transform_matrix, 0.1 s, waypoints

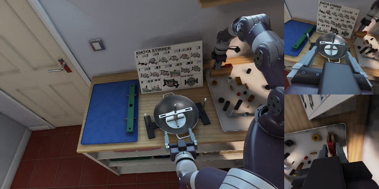R 218 -687 101, 0 0 -100, 29 -96 0, 30. L 381 -131 228, 29 -87 -40, -95 -32 0, 94. Base. Camera 338 150 937, 29 -52 -80, -95 -27 -18
right matrix: 0.958 0.287 0.003 0.218 0.287 -0.958 0.000 -0.687 0.003 0.000 -1.000 0.101; gripper: 0.030
left matrix: 0.125 -0.948 0.293 0.381 -0.381 -0.318 -0.868 -0.131 0.916 -0.003 -0.401 0.228; gripper: 0.094
base: 0.000 0.000 0.000

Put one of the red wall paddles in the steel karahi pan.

right matrix: 0.958 0.287 0.003 0.217 0.287 -0.958 0.000 -0.687 0.003 0.001 -1.000 0.100
left matrix: 0.124 -0.948 0.293 0.381 -0.381 -0.318 -0.868 -0.131 0.916 -0.004 -0.401 0.229
